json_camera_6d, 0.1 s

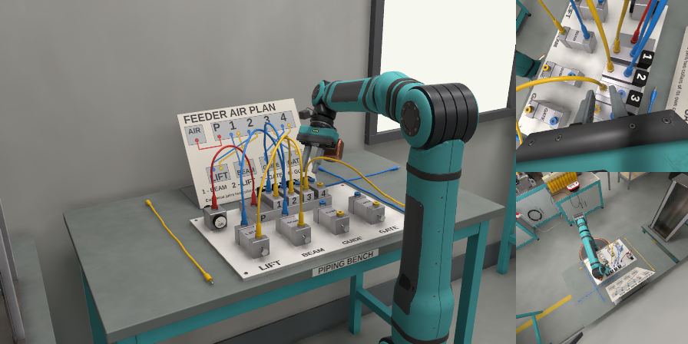R 149 -11 1432, -28 95 -17, -84 -16 52, 26. Camera 623, -3 -94 -35
{"arm": {"position": [0.149, -0.011, 1.432], "rotation": [-0.463, -0.283, -0.840, -0.842, -0.156, 0.517], "gripper": 0.026}}

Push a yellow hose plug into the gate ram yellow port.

{"arm": {"position": [0.181, -0.063, 1.416], "rotation": [-0.512, -0.200, -0.836, -0.826, -0.152, 0.543], "gripper": 0.026}}
